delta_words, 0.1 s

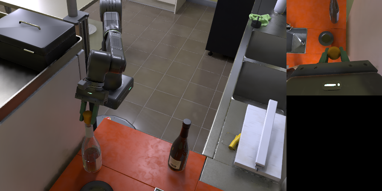R -158 794 718, -16 86 -49, -95 -1 30, 34. Camera 1106, 4 68 74, 100 -7 0

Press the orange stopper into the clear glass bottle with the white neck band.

R down 1 near 1 tipright 1 open 30
